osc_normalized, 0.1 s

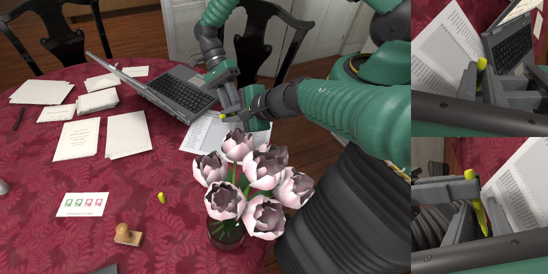R 315 -375 121, 0 78 -62, 36 -58 -73, 27. L 347 -361 130, 25 -69 -68, -19 -73 66, 11. Camera 590 65 590, -25 -61 -75, -92 40 -2

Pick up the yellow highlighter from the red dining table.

[0.000, -0.026, 0.024, 0.000, 0.000, 0.000, 0.51, 0.000, 0.000, 0.000, 0.000, 0.000, 0.000, 0.89]
